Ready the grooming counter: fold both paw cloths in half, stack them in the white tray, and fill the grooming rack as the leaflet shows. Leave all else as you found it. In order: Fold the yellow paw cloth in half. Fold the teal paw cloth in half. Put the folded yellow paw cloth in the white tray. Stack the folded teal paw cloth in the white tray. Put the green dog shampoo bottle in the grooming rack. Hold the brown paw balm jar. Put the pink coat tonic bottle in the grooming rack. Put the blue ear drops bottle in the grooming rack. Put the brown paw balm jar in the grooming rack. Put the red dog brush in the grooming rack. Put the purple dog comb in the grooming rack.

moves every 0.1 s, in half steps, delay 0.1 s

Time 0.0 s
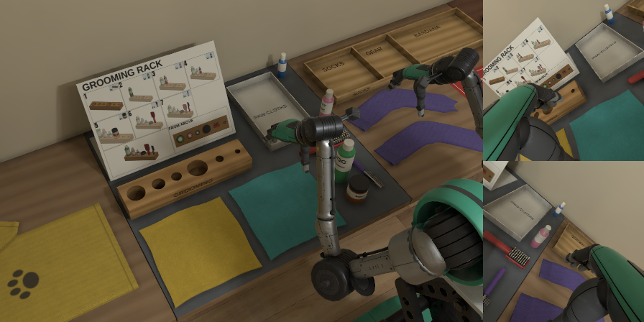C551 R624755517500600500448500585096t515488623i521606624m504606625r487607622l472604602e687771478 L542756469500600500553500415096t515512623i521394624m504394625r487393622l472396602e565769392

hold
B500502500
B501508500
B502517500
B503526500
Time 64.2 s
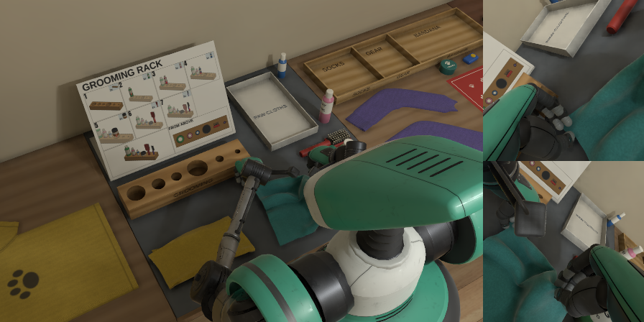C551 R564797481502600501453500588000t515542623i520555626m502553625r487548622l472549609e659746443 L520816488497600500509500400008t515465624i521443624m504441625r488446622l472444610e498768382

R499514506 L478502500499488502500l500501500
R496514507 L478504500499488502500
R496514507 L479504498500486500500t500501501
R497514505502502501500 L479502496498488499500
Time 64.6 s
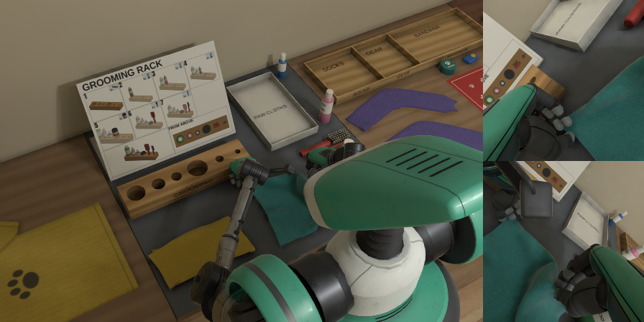C551 R564800482502600501453500588000t515542623i520555626m502553625r487548622l472549609e658747443 L517816488497600500517500401008t515465624i521443624m504441625r488446622l472445610e498768382

R497512505 L479504496498488499500
R498510504 L481504497499490502500m499500500
R500506504 L486502497i500500501r500501500
R499504502 L489502499499496502500t500499500
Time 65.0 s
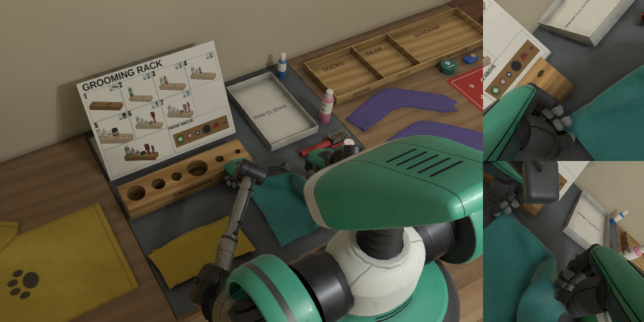C551 R564802483502600502454499589000t515542623i520555626m502553625r487548622l472549609e658748442 L513816487498600499524500403009t515466624i521443624m504442625r488446622l472445610e498769381

Ll501501500
Lm501501500
Lr500501500
L498504499l500501500
hold
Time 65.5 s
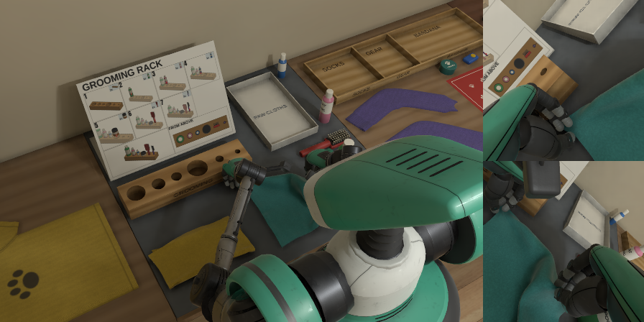C551 R563803483502600502454499589000t515542623i520555626m502553625r487548622l472549609e658749442 L513816487497600499526500403007t515466625i521444625m504443625r488448622l473446610e498769382

R500496500 L498498499r500499500l499500500
R500490500 L499488497t500502500i500496501m500497501r500494500l499494500
R499482502498498499500e503486508 L502478492t500504500i500494501m500495501r500492499l501493500
R500474500498496499500 L509470487501502498500t500509500i500489500m500489500r500488500l500489500
R500472500500492500500 L517472480502502496500t500503500i500495500m500496500r500492500l500493500
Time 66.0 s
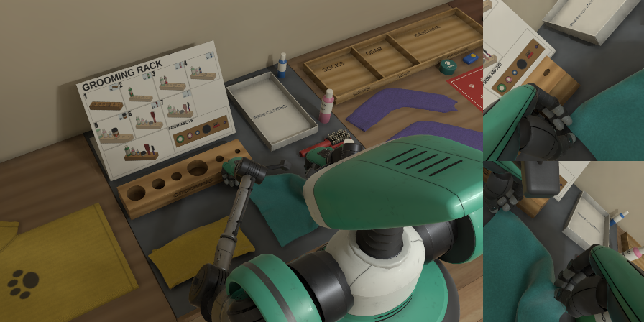C551 R563799483502600501452500588000t515542623i520555626m502553625r487548622l472549609e658746443 L513812486497600499525500403017t515469625i521438626m504437626r488440621l473439610e497769380

R501474498500486500500 L526480473503504495500t500506500i500493500m500493500r500490500l500489500
R500478500500482500500 L530486468504504493500t500502500i500498500m500499500r500496500l500495500
R499480502500480500500 L535490464504504493500t500507500i500493500m500493500r500492500l500491500e492518471
R500486500498482499500 L537496463t500503500i500498500m500498500r500497500l500497500
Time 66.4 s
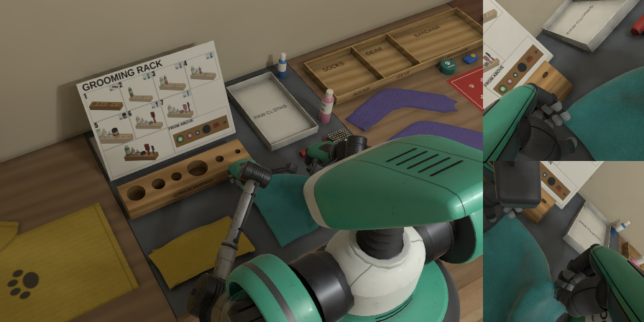C551 R563795483502600502443500582000t515542623i520555626m502553624r487548622l472549609e660742444 L519809480502600502523502403028t515474624i521432626m504432625r488431622l472430610e496772375

R500490500498488499500 L541504460501502498500t500507500i500493500m500493500r500493500l500493500
R500494500500494500500 L540510462t500503500i500498500m500498500r500498500l500498500
L537520463t500508500i500492500m500493500r500493500l500493500
R503498499500498500500 L532522469t500503500i500498500m500498500r500498500l500498499
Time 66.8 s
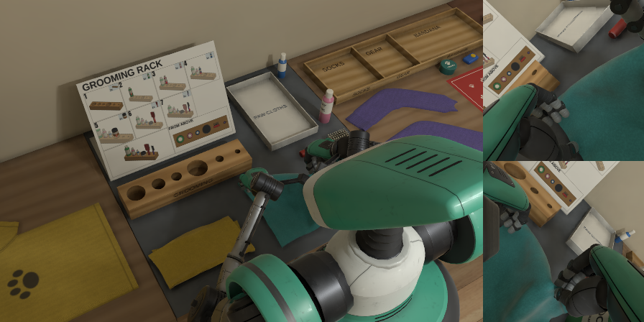C551 R563794483502600501438500579000t515542623i520556626m502552624r487548622l472549609e661740445 L527811472502600503522502403039t515480625i521426626m504426625r487426622l472424610e497776370

L523520478t500507500i500493500m500493500r500493500l500493499
L513512489i500495500m500495500r500495500
R498500499 L505506496
hold
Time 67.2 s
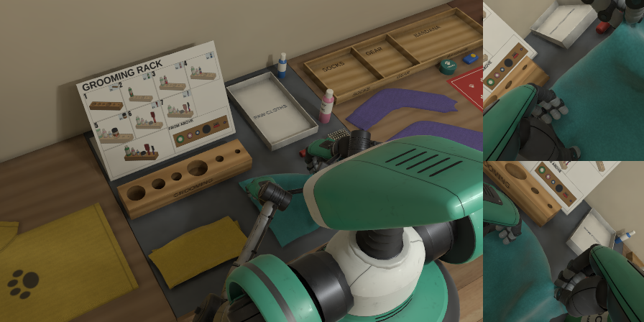C551 R564793483502600501438500578000t515542623i520556626m502552624r487548622l472549609e661740445 L531814469502600503522502403052t515487625i521419626m504419626r487419622l472417609e499777367

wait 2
L500502500
L501506498
L503510499
L503512499
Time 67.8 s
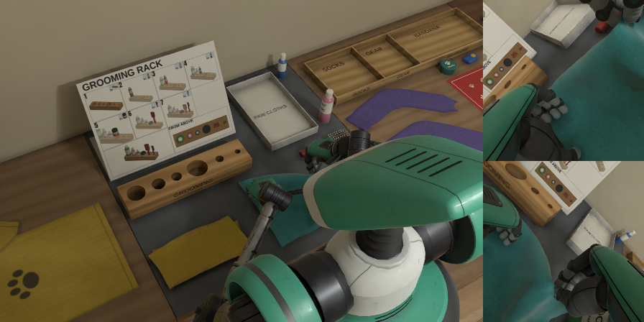C551 R563793483502600501438500578000t515542623i520556626m502552624r487548622l472549609e661740445 L531815469502600503522502402053t515487625i521419626m504419626r487419622l472417609e499777367

L503510499
L503508499t501501500
hold
Lm500499500
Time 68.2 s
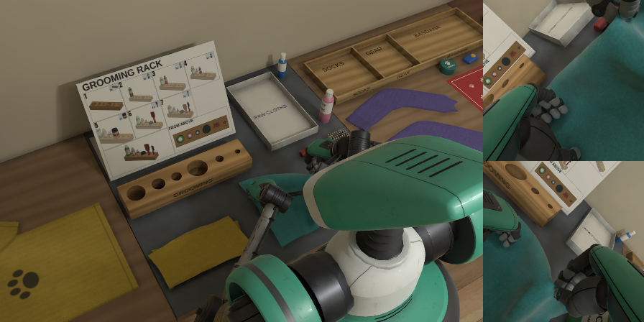C551 R563793483502600501438500578000t515542623i520556626m502552624r487548622l472549609e661740445 L531816469502600503522502403054t514487624i521419625m504419625r487419622l472417609e499777367

Li500500499
Lt502501500
Li501499499
hold
Lt503501500i501500500
hold
Li500500501
Lt502499500r500504500l500504500
Lt501492500i499504500m500502500r500506500l500505500
L501504498t502486499i499507500m500504500
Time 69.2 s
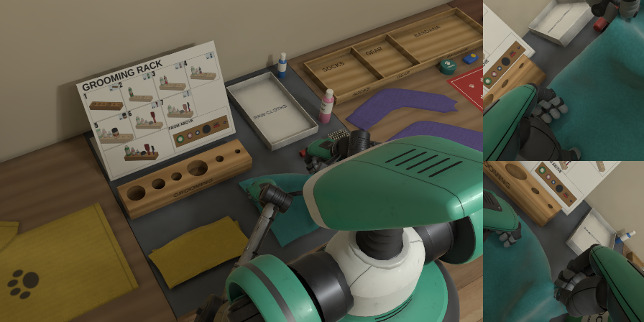C551 R563793483502600501438500578000t515542623i520556626m502552624r487548622l472549609e661740445 L531816469502600503522502402054t514487624i521419625m504419625r487420622l472419609e499777367

Lt502481498i499510499m500505499l500503500
L500506500t502482497i500508499m500506499r500502500l500502500
Lt501486497i500508499m500507499r500504500l500505500
Lt501490498i500507499m500507499r500506500l500505500
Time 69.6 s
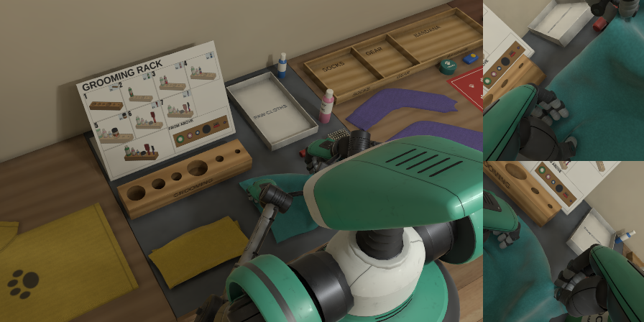C551 R563793483502600501438500578000t515542623i520556626m502552624r487548622l472549609e661740445 L531816469502600503522502402032t516471622i521428625m504423624r487425622l472423609e499777367

Li500506499m500507499l501505500
L499506497t500495499i500506499m500507499r500505500l501504500
Lt500496500m500506500r500504500l500504500
Lt500498500i500503500r500504500l500504500
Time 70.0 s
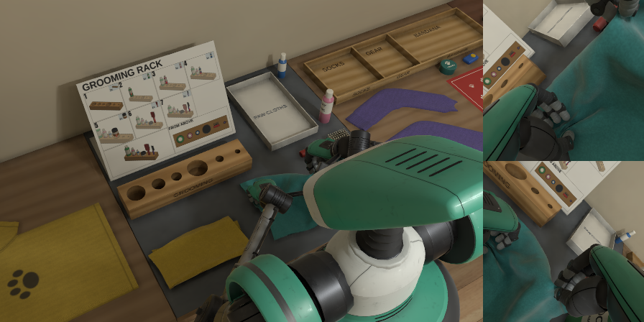C551 R563793483502600501438500578000t515542623i520556626m502552624r487548622l472549609e661740445 L531816470502600503522503402018t516464621i521434624m504429624r487431622l473429609e499777367

L499506497t500502501i500501500r500503500l500504500
Lt499504502i500500501r500503500
Lt499505502i500499501m500503501l500502500
Lt500500501i500501500m500504500r500502500
L500508496t500496499i500503499m500506499r500502500l500502500
Lt500492498i500506499m500507499r500502500
Lt500492497r500502500l500502500
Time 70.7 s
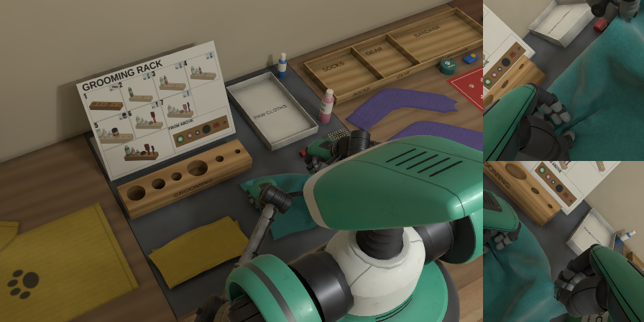C551 R563793483502600501438500578000t515542623i520556626m502552624r487548622l472549609e661740445 L531816470502600504522503402016t516464622i521436624m504431625r487436622l472435609e499777367

Lt501492497i500505499m501507499r500502500
Li500505499m501507499r500502500l500502500
L500508496
Lt500496499
Lm500506499r500501500l500501500
Lt500495499m500507499r500502500
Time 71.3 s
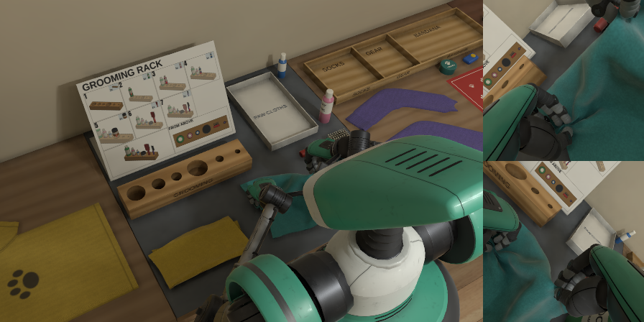C551 R563793483502600501438500578000t515542623i520556626m502552624r487548622l472549609e661740445 L531816470502600504522503402007t516458621i521439624m504434625r487440622l472438609e499777367

L500506496i500505499l500501500
Ll500501500
L500508496t500495498i500506498m500507498r500502500l500502500
Lt500494498m500507498
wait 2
R500498500 L501504494
R500496500 L499498493i500506498l500501500
R500494500 L497492494t500494498
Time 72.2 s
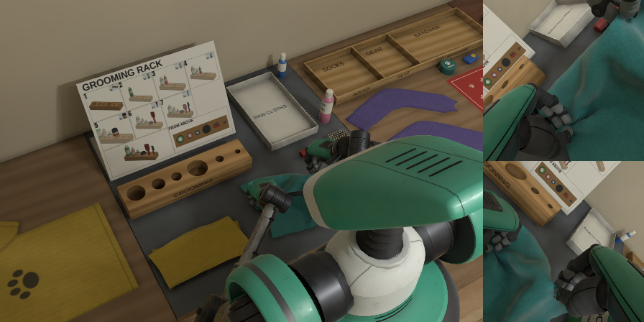C551 R563793483502600501438500578000t515542623i520556626m502552624r487548622l472549609e661740445 L531816470502600503522503402004t516458621i521440624m504438625r487442622l472440609e499777367

R500492500 L496484495i499507498r500501500
R500490500 L493476496t500493498m500503499
R501488498 L489470494r500501500
R500488496 L487468491i500507498m500504499r500501500l500501500
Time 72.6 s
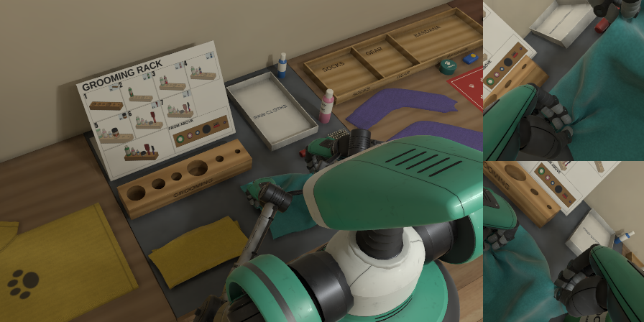C551 R563792483502600501438500578000t515542623i520556626m502552624r487548622l472549609e661740445 L531813469502600503522502403003t516458621i521440624m504439624r487443622l472441609e499777367

R500488496 L486470488
R500490496 L487476486t501492497i500508498r500501500
R500492496 L489482487r500501500l500501500
R500494496 L493488492m501504499
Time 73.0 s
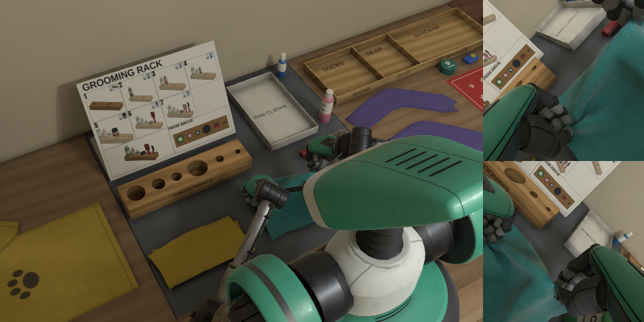C551 R564790482502600501438500578000t515542623i520556626m502552624r487548622l472549609e662738445 L527807466502600503522502403003t516458622i521441625m504440625r487444622l472442609e496777365

R502496496 L494492495r500501500
Lt500491497l500501500
R500498500 Li500508498r500501500
Lm500504498
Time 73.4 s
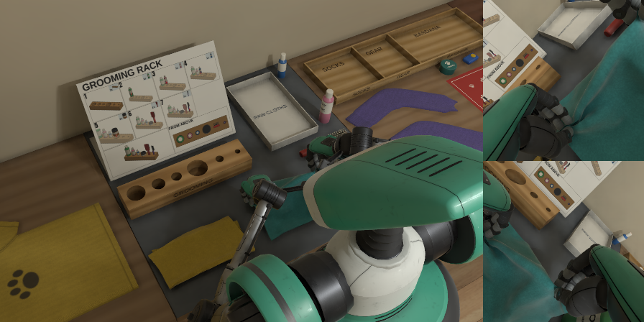C551 R564789482502600501438500578000t515542623i520556626m502552624r487548622l472549609e662738445 L527806465503600503522502403002t516458622i521441625m504441625r487444622l472443609e495777364

Lt500490496i499509497r500502500l501501500
Lm500505498
hold
hold
hold
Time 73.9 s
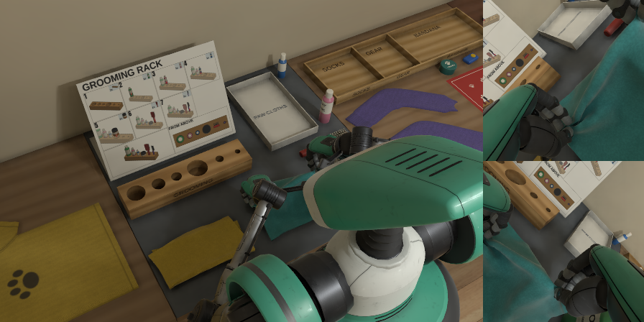C551 R564789482502600501438500578000t515542623i520556626m502552624r487548622l472549609e662738445 L527806465502600503522502403002t516458622i521442625m504441625r487446622l473444609e495777364

L499496497
R501498498 L497490496
R499494497 L494484495
R499492497 L492480494
R499490497 L490476488
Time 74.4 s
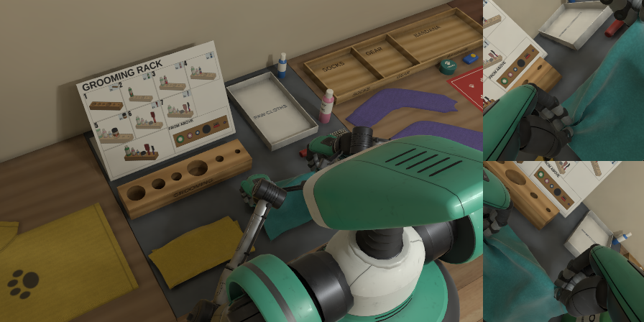C551 R564788482502600501438500578000t515542623i520556626m502552624r487548622l472549609e662738445 L526804464502600503522502403002t516458622i521442625m504441625r487446622l473444609e494777364

R502490496 L491470486
R503488495 L490468484
R502488492 L490466481
R503488490 L491466479
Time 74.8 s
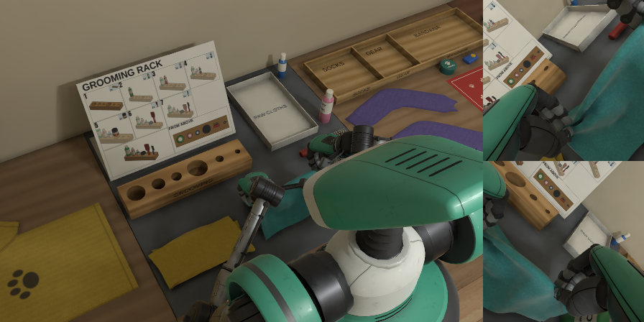C551 R564786481502600501438500578000t515542623i520556626m502552624r487548622l472549609e663736445 L524798461503600503522502403002t516458622i521442625m504441625r487446622l473444609e492776363

R503488490 L494466481
R505490491 L497466480
R506490489 L497466480
R506490488 L499466479498498499500
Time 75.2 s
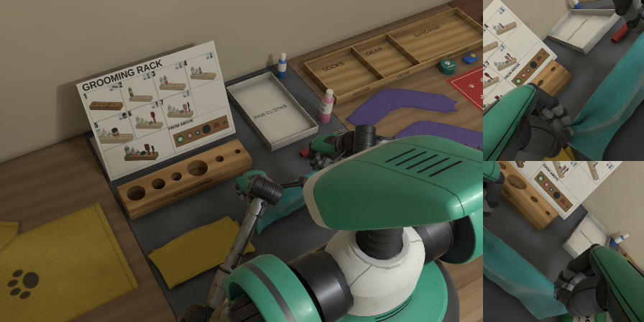C551 R565784479502600501438500578000t515542623i520556626m502552624r487548622l472549609e664734445 L523791457503600503522502403002t516458622i521442625m504441625r487446622l473444609e491776362

R509488487500502500500 L503468477498496499500e492496503
R509490487500504500500 L506470476498496499500
R508492484500504500500 L506472476498494499500
R507494486500504500500 L507476479498494499500
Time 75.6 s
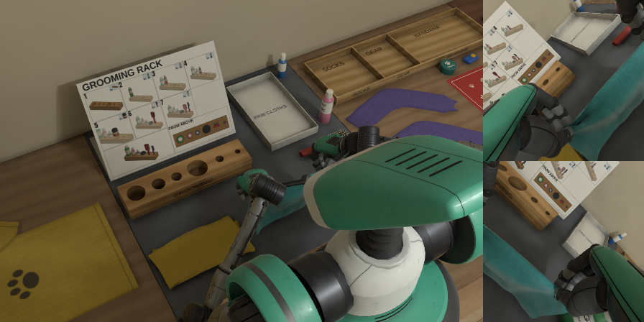C551 R566782477502600501439500579000t515542623i521556626m502552624r487548622l472549609e665732445 L524785453503600503524502403002t516458622i521442625m504441625r487446622l473444609e490776362

R508494489 L505482482498494499500
R506496492500502500500 L505488487
R505498496500502500500 L502492492498498499500
R503498499 L500494496
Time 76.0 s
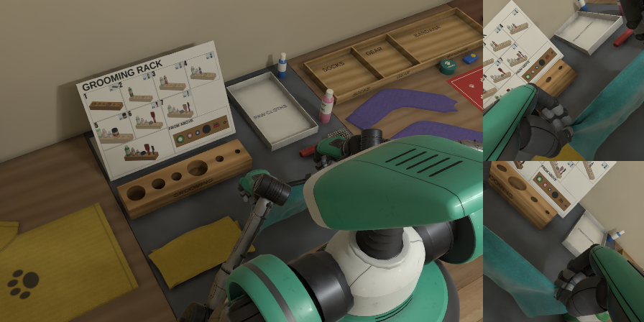C551 R567781474501600501440500580000t515542623i521556626m502552624r487548622l472549609e667729444 L525781449504600502528501404002t516458622i521442625m504441625r487446622l473444609e491776362

hold
R502500501
R502500501
hold
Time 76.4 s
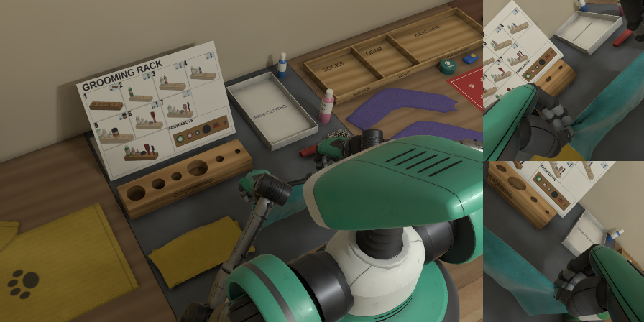C551 R567781474501600501441500581000t515542623i521556626m502552624r487548622l472549609e667729444 L525781449505600501528500404002t516458622i521442625m504441625r487446622l473444609e491776362

hold
hold
hold
hold
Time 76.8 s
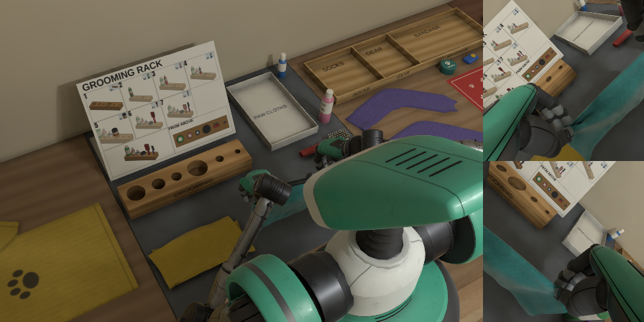C551 R567781474501600501441500581000t515542623i521556626m502552624r487548622l472549609e667729444 L525781449505600501528500404002t516458622i521442625m504441625r487446622l473444609e491776363

hold
hold
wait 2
R501504503 L498504499
R501508503 L499508502
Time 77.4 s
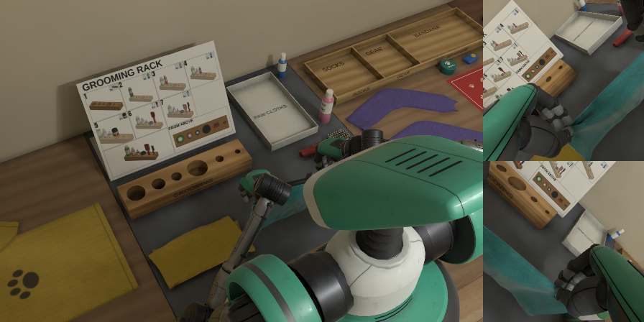C551 R567781474501600501441500581000t515542623i521556626m502552624r487548622l472549609e667729444 L525781449505600501528500404002t516458622i521442625m504441625r487446622l473444609e491776362

R501514503498500499500 L498514504
R500518504 L497518505498500499500
R497524505496500498500 L497524505
R496530507 L495530509
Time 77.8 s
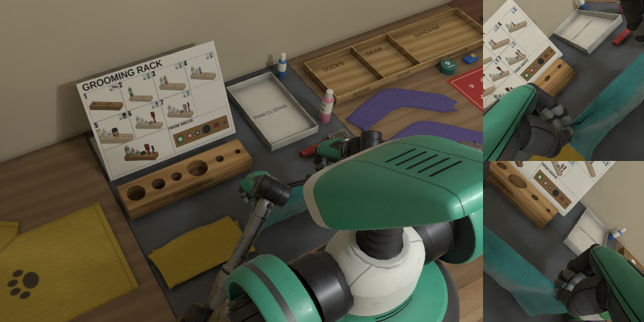C551 R567783474501600500441501580000t515542623i521556626m502552624r487548622l472549609e666730444 L525783450505600501528500404002t516458622i521442625m504441625r487446622l473444609e491776362

R494532511497500496500 L494532511498500499500
R493530514497500496500 L494532512
R491528518496500498500 L492530516498500499500
R490526519496500498500 L488530519
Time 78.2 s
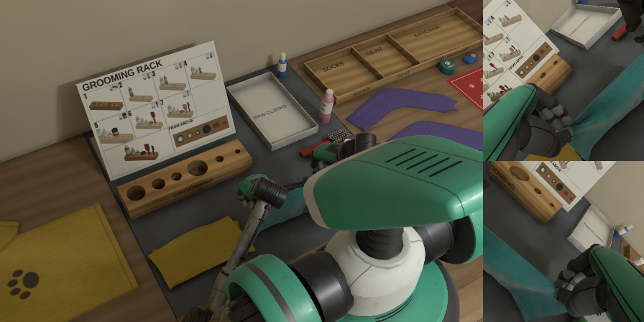C551 R566790476504600498441504580000t515542623i521556626m502552624r487548622l472549609e663738444 L524790452506600500528498404002t516458622i521442625m504442625r487446622l473444609e492777360

R489524521496500498500 L486526522498500499500
R488522523495500497500 L484524521
R488522523495500497500 L485520524498500499500
R487520525497500496500 L485522524498500499500
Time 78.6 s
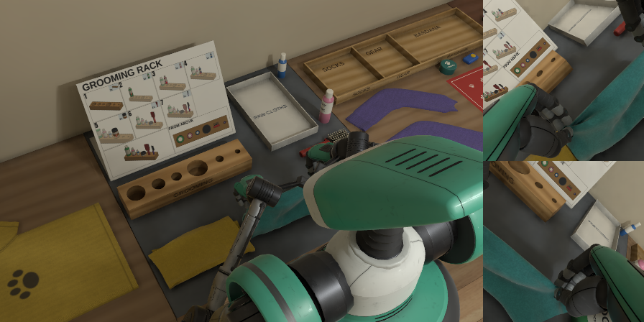C551 R563795481505600494441508580000t515542623i521556626m502552624r487548622l472549609e659743445 L522795456506600498528497404002t516458622i521442625m504442625r487446622l473444609e492776361

R488520523497500496500 L484522526498500499500
R487520525496500498500 L483522523498500499500
R488522523496500498500 L483522523498500499500
R486522522496500498500 L483522523498498499500
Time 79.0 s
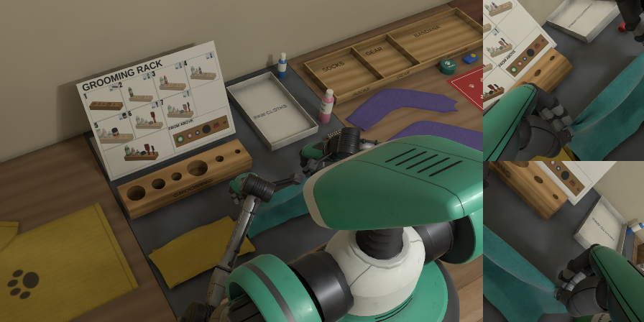C551 R561799485507599492441511580000t515542623i521556626m502552624r487548622l472549609e655747446 L519799460507600497528495404002t516458622i521442625m504442625r487446622l473444609e492776363

R486522522 L485522524498498499500
R487520525496500498500 L485522524498500499500e485488515
R487520525 L485522524498500499500e475482518
R486520522496500498500 L483522525498500499500
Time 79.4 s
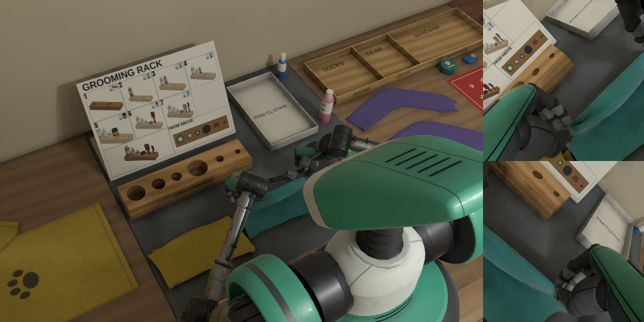C551 R558804490509599489441514579000t515542623i521556626m502552624r487548622l472549609e648752448 L516804465508600495528493404002t516458622i521442625m504442625r487446622l473444609e490774367

R486520522497500496500 L483522523499500497500
R488520523497500496500 L485522524499500497500
R487520525496502498500 L485522524498500499500t501489496
R488522523496500498500 L485522524
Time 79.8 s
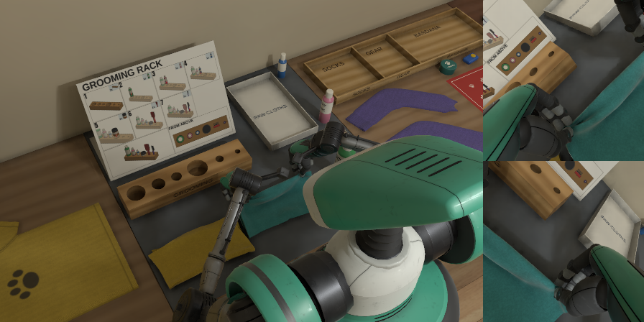C551 R555808494511599487441517579000t515542623i521555626m502552624r487548622l472549609e644754449 L513808469509599494528491404002t516458622i521442625m504442625r487446622l473444609e489772369

R485522524496500498500 L483522523498500499500l500501500
R485520524496500498500 L485520524
R484516526496500498500 L484516526
R485512528497500496500 L483514527500500500500i500509497
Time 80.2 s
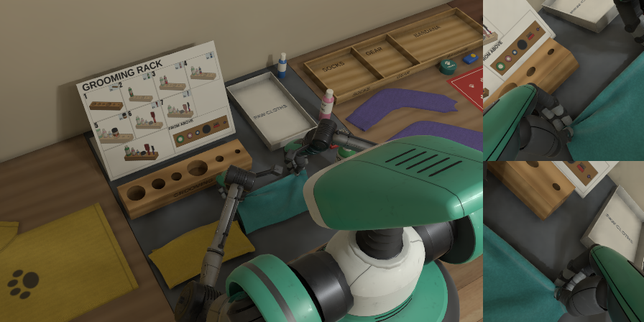C551 R552813499512598483442521579000t515542623i521555626m502552624r487548622l472549609e636757451 L510813475510599492528489404002t516458622i521442625m504442625r487446622l473445609e490771374

R483508527 L482510529
R485506528498500499500 L483506527498500499500
R485502524 L483504523
R488500519 L487502520
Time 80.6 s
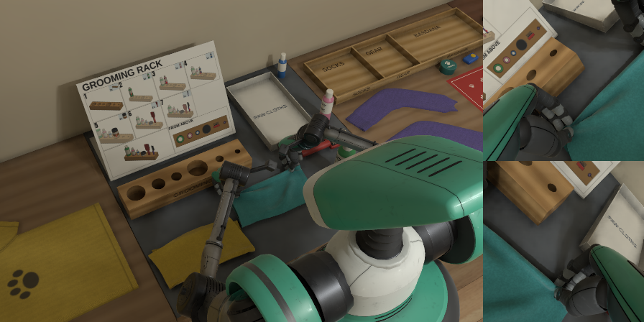C551 R549815505514597481442523578000t515542623i521555626m502552624r487548622l472549609e630757453 L507814480510599491528488405002t516458623i521442625m504442625r487446622l473445609e491768378

R493500514 L491502513
R495500509 L493500510
hold
Lm500504499r500501499
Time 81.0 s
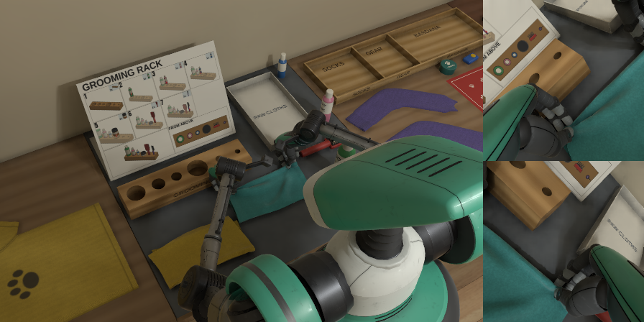C551 R547815507513597481442523578000t515542623i521555626m502552624r487548622l472549609e627757453 L505815483510599491527488405001t516459623i521442625m504443624r487446622l473445609e492767380

R501500503
hold
Lt500488495i499509497
Ll500501500
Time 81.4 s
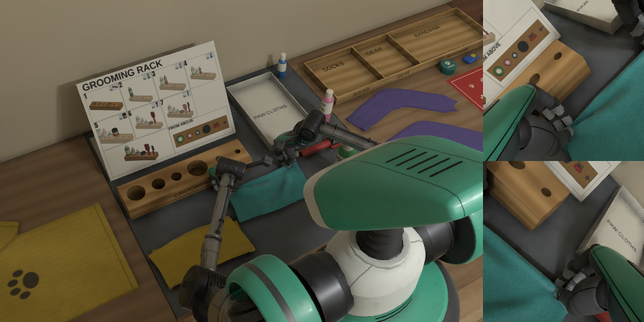C551 R547815507513597481442523578000t515542623i521555626m502552624r487548622l472549609e628757453 L505815483510599491527489405001t516459623i521442625m504444625r487447621l473445609e492767380

hold
L500498500504500502500
L500498500507500504500
L501496498511500506500
R500498500498500499500 L502496496514498507500
L503496495516498508500t500490496i499508497
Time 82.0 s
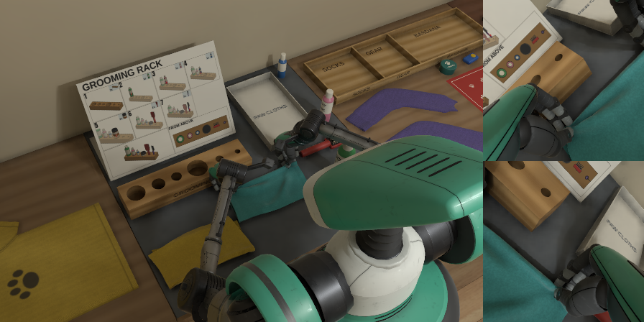C551 R547815507513597481442523578000t515542623i521555626m502552624r487548622l472549609e627757454 L505814483507600497528495404001t516459623i521442625m504443625r487447621l473446609e491769377

Rt505535479i499477488m502490495l500501500 L505498494515500510500t500492498i499507498m500503499l500499501
R499498502t503520491i500487494m502497498r500505500l500506500 L505498494513500509500t500498499i500504498m500501499r500497501l500496501
Rt500500499i500499498m502504500r500508500l500510501 L503498495511500508500t499508501i500497500m500495500r500491501l500491500
R499498502t499487502i500509500m501512501r500512500l501512500 L502496496511500506500t499512502i500494500m500493500r500491500l500493500e492504485
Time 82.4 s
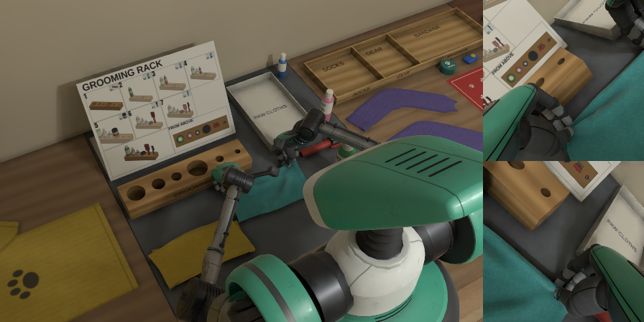C551 R547814507514597481442524578000t516542623i521556626m502552624r487549622l472551609e627757454 L506814482501600506528505404001t516459623i521442626m504443625r487447621l473445609e491771373

R499492502t499491502i499503500m501507501r500508500l500507500 L502492496507502504500i500495500m500495500r500493500l500493500
R498484499t499486501i499509500m501510500r501510500l500508499 L501484498504500502500t500511501i500492500m500492500r500491500l500491500
R499472497t500495500i500503500m500503500r500505500l500505500 L500472500t500504500i500496500m500497500r500495500l500494500
R502462496502500501500t500492500i500508500m500507500r500509500l500509500 L500462500t500508499i500492500m500492500r500491500l500491500
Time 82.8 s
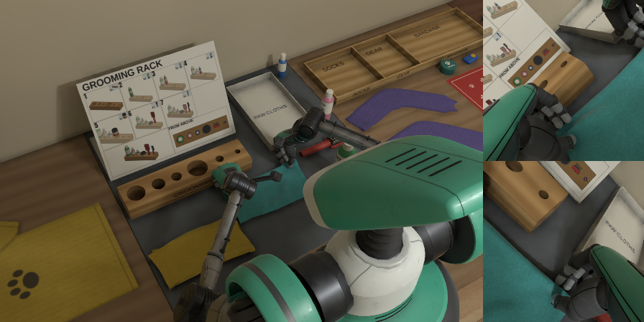C551 R547812508514597481442524578019t515530625i521563625m504564625r487562622l472564609e627757454 L506811482498599511528511405023t515472625i521435625m504435625r487435622l473433609e490772371

R502456492505500503500t500498500i500502500m500502500r500503500l500504500e520484506 L501456494t500502500i500498500m500498500r500497500l500497500
R502458483509500505500t500494500i500507500m500506500r500507500l500508500 L500460487t500507500i500493500m500493500r500493500l500493500
R503464477512500506500t500497500i500503500m500503500r500503500l500504500 L499466481t500503500i500497500m500497500r500497500l500497500
R505470473513500509500t500493500i500507500m500507500r500508500l500507500 L497474480t500505500i500495500m500495500r500495500l500495500
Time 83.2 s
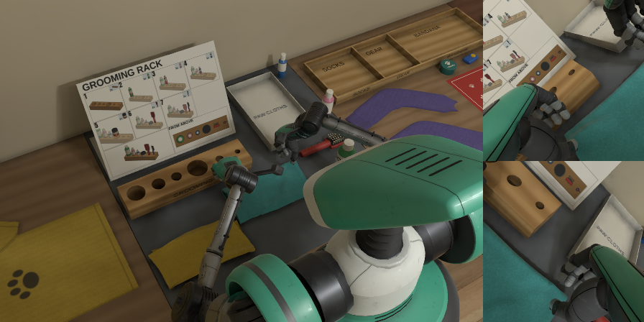C551 R547804506511598485441519579030t515525624i521569625m504569625r487569622l472572609e633754454 L506803480498599511528512405034t515478624i521429625m504429625r487428622l473426610e488771371

R503478477511500508500t500497500i500502500m500503500r500503500l500503500 L498480483i500497500
R502486483509500505500t500495500i500504500m500504500r500504500l500504500 L498486490
R500492491505500503500r500502500 L498494495
hold
